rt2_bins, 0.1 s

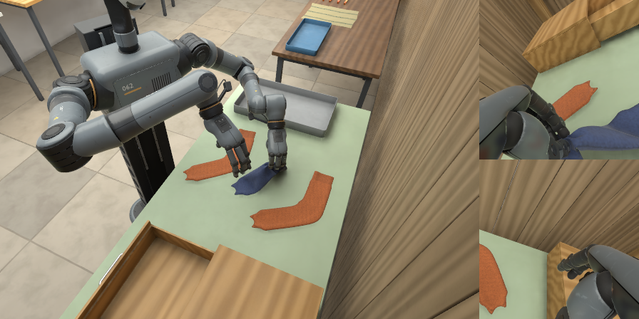R 503 46 335, 0 0 -100, 100 0 0, 96, tips 17 -13 122, 29 106 123, 6 107 125, -18 107 121. L 477 259 117, 4 -4 -100, -84 55 -5, 0, tips 18 -41 122, 24 -57 125, 6 -58 124, -13 -52 121. Base. Camera 971 -325 988, -51 43 -75, 65 76 0

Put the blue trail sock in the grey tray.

0 128 128 128 128 128 128 0 128 128 128 128 128 128 128 128 128 128 128 128 128 129 132 127 127 129 255 128 128 128 128 128 128 128 128 128 128 128 128 128 128 128
